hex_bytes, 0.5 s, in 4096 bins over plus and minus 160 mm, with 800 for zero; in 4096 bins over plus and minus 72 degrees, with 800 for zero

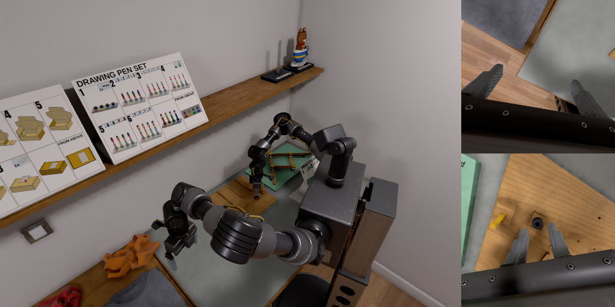R 114 1134 1139, 0 100 0, -12 0 -99, 32. L -197 840 545, 0 100 0, 49 0 87, 110. Base. Camera 1201, -2 59 80, 100 4 0

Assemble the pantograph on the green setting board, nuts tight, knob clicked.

7FF7F9847800800800B45800800800800800800000800800800
